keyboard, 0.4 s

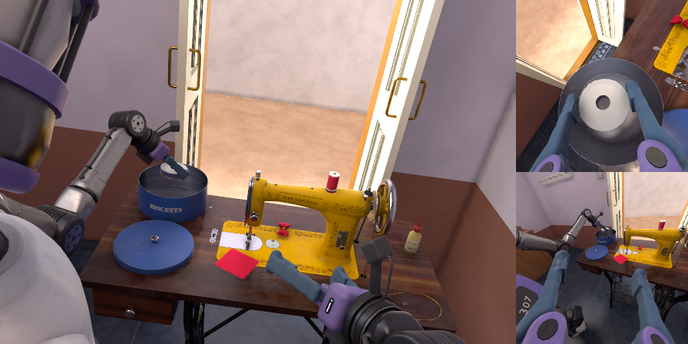R 118 406 465, -42 25 87, 86 40 30, 100. L -161 627 1107, 52 74 42, 64 0 -77, 73. Camera 753, 6 49 87, 99 -12 0

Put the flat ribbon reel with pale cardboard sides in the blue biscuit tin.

L> d2 f9 w3 x9
